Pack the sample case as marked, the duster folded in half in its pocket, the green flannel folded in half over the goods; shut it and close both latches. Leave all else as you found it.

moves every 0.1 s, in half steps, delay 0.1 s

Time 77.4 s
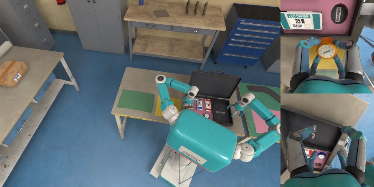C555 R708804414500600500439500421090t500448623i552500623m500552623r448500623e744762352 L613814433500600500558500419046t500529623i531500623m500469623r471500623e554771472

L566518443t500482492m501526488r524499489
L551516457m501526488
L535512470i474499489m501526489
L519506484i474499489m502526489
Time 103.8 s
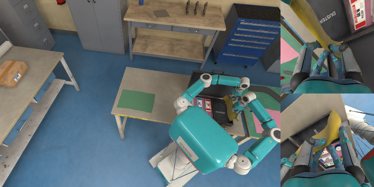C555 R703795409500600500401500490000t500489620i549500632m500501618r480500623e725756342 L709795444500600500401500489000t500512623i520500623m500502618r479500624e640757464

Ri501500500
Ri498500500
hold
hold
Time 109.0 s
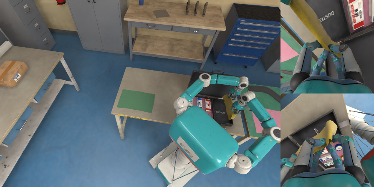C555 R701795411500600500401500487000t500489620i520500623m500501618r480500623e725756344 L707795446500600500401500487000t500512623i520500623m500502618r479500624e638757464

hold
hold
hold
hold
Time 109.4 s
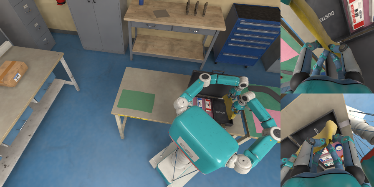C555 R701795411500600500401500487000t500489620i520500623m500501618r480500623e725756344 L707795446500600500401500487000t500512623i520500623m500502618r479500624e638757464

hold
hold
hold
hold
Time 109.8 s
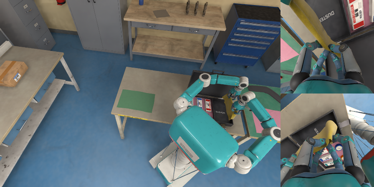C555 R701795411500600500401500487000t500489620i520500623m500501618r480500623e725756344 L707795446500600500401500487000t500512623i520500623m500502618r479500624e638757464

hold
hold
hold
hold
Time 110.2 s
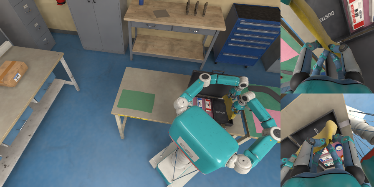C555 R701795411500600500401500487000t500489620i520500623m500501618r480500623e725756344 L707795446500600500401500487000t500512623i520500623m500502618r479500624e638757464

hold
hold
hold
hold
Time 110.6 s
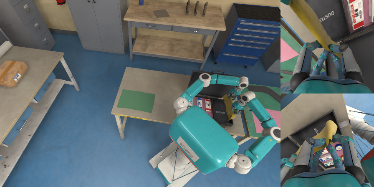C555 R701795411500600500401500487000t500489620i520500623m500501618r480500623e725756344 L707795446500600500401500487000t500512623i520500623m500502618r479500624e638757464

hold
hold
hold
hold
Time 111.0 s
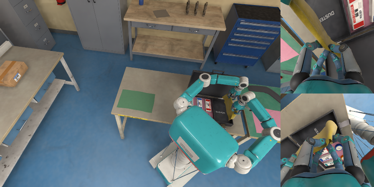C555 R701795411500600500401500487000t500489620i520500623m500501618r480500623e725756344 L707795446500600500401500487000t500512623i520500623m500502618r479500624e638757464

hold
hold
hold
hold
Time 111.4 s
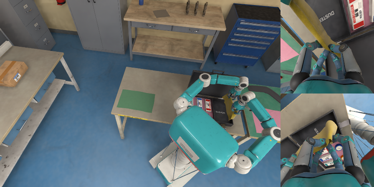C555 R701795411500600500401500487000t500489620i520500623m500501618r480500623e725756344 L707795446500600500401500487000t500512623i520500623m500502618r479500624e638757464

hold
hold
B500500507
B500500519
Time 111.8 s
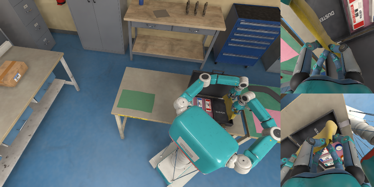C555 R701795411500600500401500487000t500489620i520500623m500501618r480500623e725756344 L707795446500600500401500487000t500512623i520500623m500502618r479500624e638757464

B500500528
L494496501 B500501523
L498496499
hold
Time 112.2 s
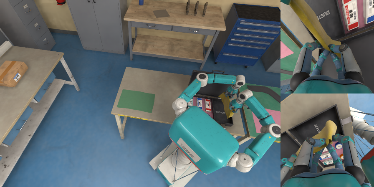C555 R698795416500600500402500481000t500489620i520500623m500501618r480500623e725756350 L701795451500600500402500481000t500512623i520500623m500502618r479500624e631757465

hold
L498498499
hold
hold
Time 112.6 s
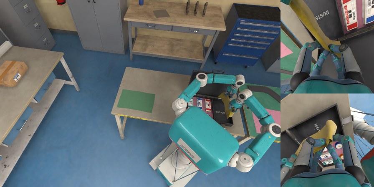C555 R698795416500600500402500481000t500489620i520500623m500501618r480500623e725756350 L701795451500600500402500481000t500512623i520500623m500502618r479500624e631757465

hold
B500500500
hold
hold
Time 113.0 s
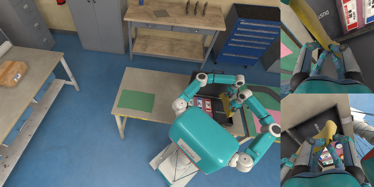C555 R698795416500600500402500481000t500489620i520500623m500501618r480500623e725756350 L701795451500600500402500481000t500512623i520500623m500502618r479500624e631757465

R511506495500502500500 L515506496500502500500
R527516492500506500500 L537516492500506500500
R541526489500510500500 L552524487500510500500
R546534490500512500500 L556530490500512500500
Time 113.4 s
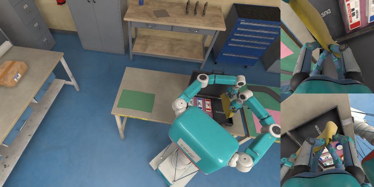C555 R702797415500600500401500484000t500489620i520500623m500501618r480500623e728759348 L707798450500600500401500484000t500512623i520500623m500502618r479500624e637758459

R536538490 L542536492
R525540493 L525538493
R511544495 L511544495
R502546497 L504548498501500498500
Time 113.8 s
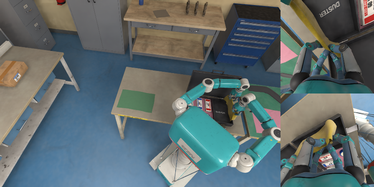C555 R709807413499600500401500488000t500489620i520500623m500501618r480500623e730764344 L715807449500600499401500488000t500512623i520500623m500502618r479500624e643762452

R490546500 L490548500
R477542501 L474542502
R465538505 L464538507
R458536508 L458536508
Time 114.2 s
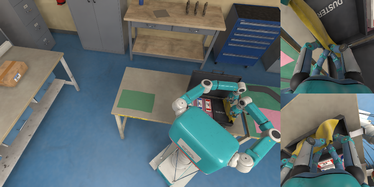C555 R707816413500600500401500488000t500489620i520500623m500501618r480500623e730769345 L713816449500600500401500488000t500512623i520500623m500502618r479500624e640767456

R458534505 L458534508
R458532505 L460532509
R458530505 L458530508
R454528507 L456530508
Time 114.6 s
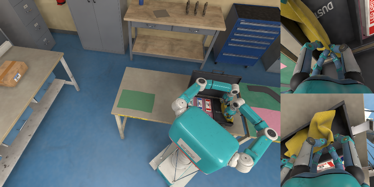C555 R697825415500600500401500488000t500489620i520500623m500501618r480500623e727775349 L703826451501600500401501488000t500512623i520500623m500502618r479500624e631773467

R454528510e481514521 L457530507
R458528508e483512518 L459526506
R463524504e484514516 L466520503
R472518502e489510512 L472518502
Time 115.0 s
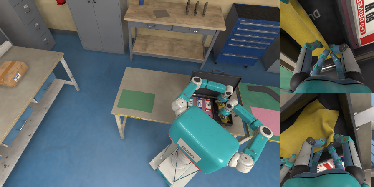C555 R689831417500600500401500488000t500489620i520500623m500501618r480500623e724777353 L695831452501600500401501488000t500512622i520500623m500502618r479500624e625776471

R483508500e493506507 L483508503
L493502500
hold
hold
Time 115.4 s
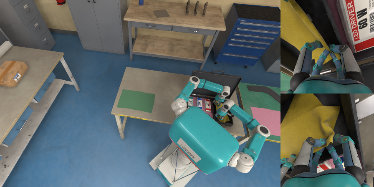C555 R685834417500600500401500488000t500489620i520500623m500501618r480500623e722778355 L691834453501600500401501488000t500512622i520500623m500502618r479500624e621777473

L500496500
hold
Lt500476483m500525476
Lt500505500m500497500
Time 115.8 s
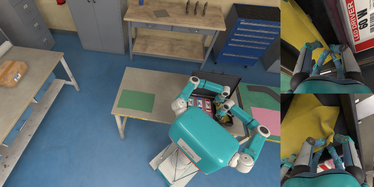C555 R685834417500600500401500488000t500489620i520500623m500501618r480500623e722778354 L691834453500600500401500488000t500512623i520500623m500502618r479500624e621777473

Lt500509500m500493501
Lt500508501m500492502
Lt500507501m500490503
Lt500510502m500489504
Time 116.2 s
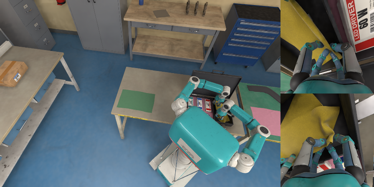C555 R685834417500600500401500488000t500489620i520500623m500501618r480500623e722778354 L692834453501600500401501488006t500517622i520500623m500497618r479500624e622777473

Lt500513502m500489503
Lt500515503m500490503
Lt500514503
hold
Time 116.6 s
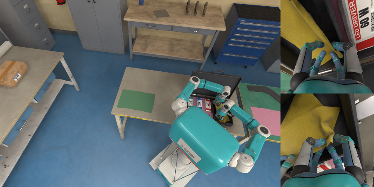C555 R685834417500600500401500488000t500489620i520500623m500501618r480500623e722778354 L692834453501600500401501488025t500523623i520500623m500484623r479500624e622777473

Lt500509502
Lt500506502
Lt500503502
Rt500519487m500476478 Lt500501502
Rt500489503m500506502 Lt500500502
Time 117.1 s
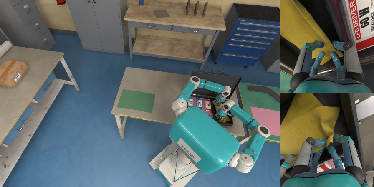C555 R685834417500600500401500488000t500489620i520500623m500501618r480500623e722778354 L692834453500600500401500488028t500523624i520500623m500482623r479500624e622777473

Rm500510503 Lt500499501
Lt500499499
Rm500511504 Lt500500498
Rm500511503 Lt500502497
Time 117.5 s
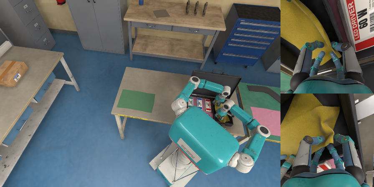C555 R685834417500600500401500488016t500479623i520500623m500509620r480500623e722778354 L692834453500600500401500488024t500520624i520500623m500482623r479500624e622777473

Lt500504497
Lt500507499
Rm500504501 Lt500509501
Rm500506502 Lt500511505
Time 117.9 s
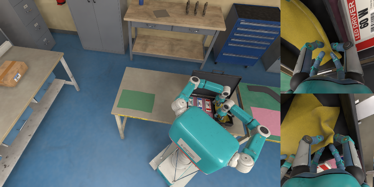C555 R685834417500600500401500488024t500479623i520500623m500516622r480500623e722778354 L692834453501600500401501488025t500520620i520500623m500482623r479500624e622777473

Rm500508502 Lt500510507
Rm500510503 Lt500505506
Rm500511502 Lt500502505
Lt500501503
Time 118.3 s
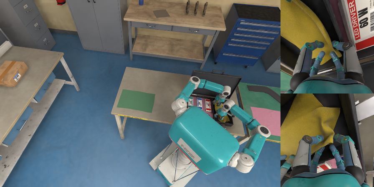C555 R686834417500600500401500488027t500478623i520500623m500519623r480500623e722778354 L692833453500600500401500488028t500523625i520500623m500482623r479500624e622777473

Lt500500501
Rm500508502 Lt500499498
R493492500m500507502 L494496501t500502496
R493474500m500506502 L496478499t500507496
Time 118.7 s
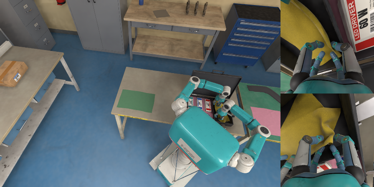C555 R686834417500600500401500488028t500478623i520500623m500520624r480500623e722778354 L692834453500600500401500488024t500520624i520500623m500482623r479500624e622777473

R493456500m500504502 L496460499t500510496
R497444501m500500501 L497446498t500503498
R500442500m500496499 L498444499t500497501
R500450500m500495498 L498450499t500494502
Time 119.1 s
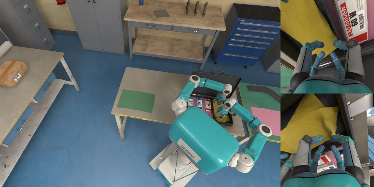C555 R685824417500600500401500488031t500478623i520500623m500523625r480500623e722774355 L691825453501600500401501488032t500528621i520500623m500482623r479500624e621773474

R497462501m500496498 L498462499t500495502
L499480497
L499492497
hold
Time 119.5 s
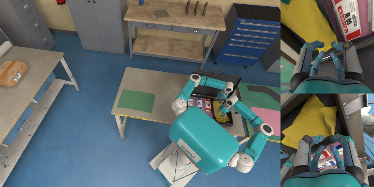C555 R685819417500600500401500488027t500478623i520500623m500519623r480500623e722770355 L691819453500600500401500488026t500522623i520500623m500482623r479500624e622769474

R498496499
Lm500492499
Lm500488502
Lm500483504
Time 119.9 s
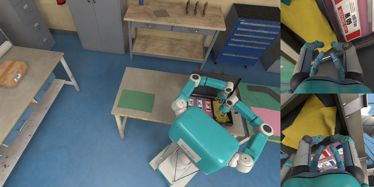C555 R685818417500600500401500488027t500478623i520500623m500519623r480500623e722770355 L691819452500600500401500488029t500522623i520500623m500479623r479500624e622769474

Lm500483503
Lm500482502
Lm500482501
Lm500482500
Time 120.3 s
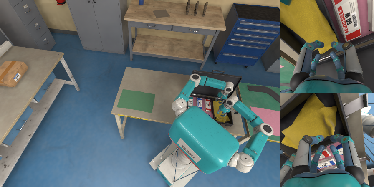C555 R685818417500600500401500488027t500478623i520500623m500519623r480500623e722770355 L691819453500600500401500488051t500522623i520500623m500457627r479500624e622769474

Lm500482498
Lm500483497
Lm500487498
Lm500491498
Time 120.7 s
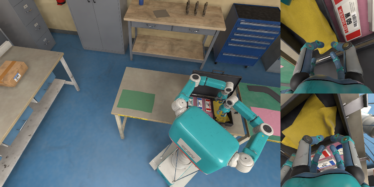C555 R685818417500600500401500488027t500478623i520500623m500519623r480500623e722770355 L691819453500600500401500488071t500522623i520500623m500437625r479500624e622769474

Lm500493499
Lm500493499
Rt500485500 Lm500494499
Rt500477502
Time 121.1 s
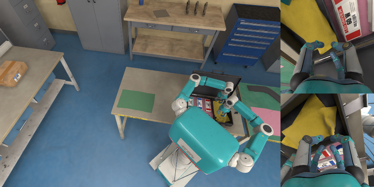C555 R685818417500600500401500488029t500476624i520500623m500519623r480500623e722770355 L691819453500600500401500488080t500522623i520500623m500428624r479500624e622769474

Rt500472502
Rt500480501
Rt500485500
Rt500489500
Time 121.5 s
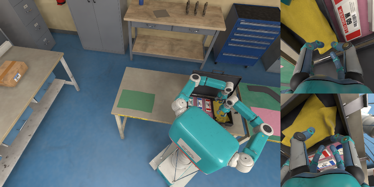C555 R685818417500600500401500488058t500448625i520500623m500519623r480500623e722770355 L691819453500600500401500488081t500522623i520500623m500427624r479500624e622769474

Rt500491500
Rt500492500
Rt500492499
Rt500492499
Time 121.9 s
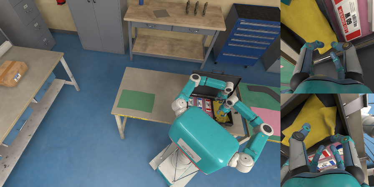C555 R685818417500600500401500488068t500438626i520500623m500519623r480500623e722770355 L691819453500600500401500488081t500522623i520500623m500427624r479500624e622769474

Rt500492498
Rt500492498
hold
R499498497500502500500
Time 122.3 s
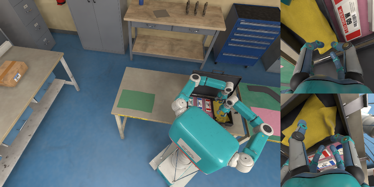C555 R685818417500600500401500488078t500428623i520500623m500519623r480500623e722770355 L691819453500600500401500488081t500522623i520500623m500427624r479500624e622769474

R504498498501508503500 L499498497499500504500
R508498498503516507500 L502498494500498507500
R513496499504524512500 L502498489499498509500
R517496500504528515500 L502498487498496513500
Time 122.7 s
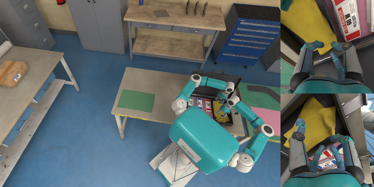C555 R687818417495600502400495500079t500426623i520500623m500519623r480500623e724772353 L691819451496600499401496487081t500522623i520500623m500427624r479500624e624769472

R519498501503532514500 L503500488499496516500
R519498501504532515500 L506502487498496518500
R520498499504532515500 L506500487497494515500
R521496497504532515500 L505500489498496513500
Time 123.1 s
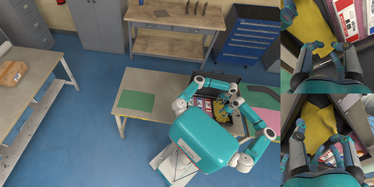C555 R691818418484598507404483523079t500426623i520500623m500519623r480500623e728775348 L693820449484599497403483483081t500522623i520500623m500427624r479500624e631769467

R520498499503532517500 L503504492499498512500
R518498498504530515500e516510477 L501508496500498507500
R516500499504526512500e515508474 L501512498
R511504498502520511500 L500516500
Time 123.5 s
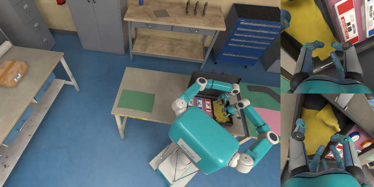C555 R695819418476596514414472543079t500426623i520500623m500519623r480500623e731778342 L693822448478597496404477482081t500522623i520500623m500427624r479500624e634770464

R507514500501512506500 L500516500
R504524501 L499516497
R500528500500502500500 L499516497
R498526499 L499512497
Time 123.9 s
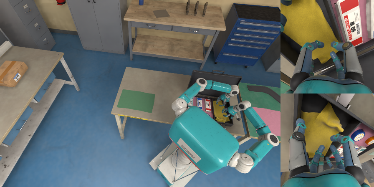C555 R697823418474595516418469548079t500426623i520500623m500519623r480500623e732780341 L693826448478597496404478482081t500522623i520500623m500427624r479500624e634772463

R498514499
L498498499
hold
L498498499
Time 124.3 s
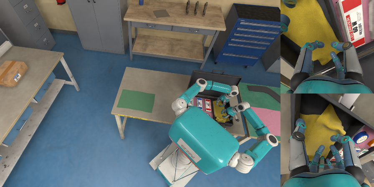C555 R697826418474595516418469548079t500426623i520500623m500519623r480500623e731782341 L693827448478597496404478482081t500522623i520500623m500427624r479500624e634773463

R498500499 L498502499
R492510502500498500500 L497512501500498500500
R488520504 L496520502
R492520502 L496522502
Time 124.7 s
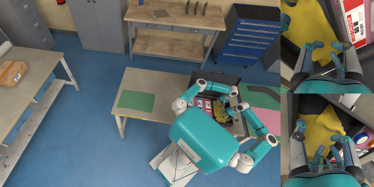C555 R695828419473595516418469548079t500426623i520500623m500519623r480500623e731784341 L693830448478597496404478481081t500522623i520500623m500427624r479500624e634775463

R497516498 L497518501
R498510496 L500512500
R498506499 L500508500
R498502499
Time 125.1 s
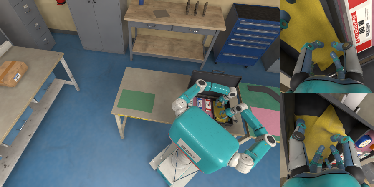C555 R695832418474595516418469548079t500426623i520500623m500519623r480500623e731786341 L693834448478597496404478481081t500522623i520500623m500428624r479500624e634776463

hold
R496498495 L499500502
R494498491 L499498504
R492498487 L499500509
